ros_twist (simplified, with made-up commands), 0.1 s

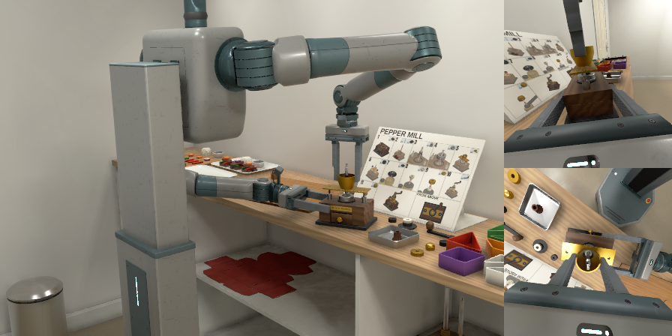R 515 -121 153, 0 0 -100, -41 91 0, 57. L 492 -78 58, 40 -91 -9, -92 -40 0, 100. Base. Camera -842 -1400 607, 59 78 -22, 79 -61 -3

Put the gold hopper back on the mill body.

right_twist: {linear: {x: 0.002, y: 0.004, z: -0.022}, angular: {x: 0.00, y: 0.00, z: 0.00}}
right_gripper: {position: 0.042}
left_twist: {linear: {x: 0.000, y: 0.000, z: 0.000}, angular: {x: 0.00, y: 0.00, z: 0.00}}
left_gripper: {position: 0.090}
cmd_vel: {linear: {x: 0.000, y: 0.000}, angular: {z: 0.00}}
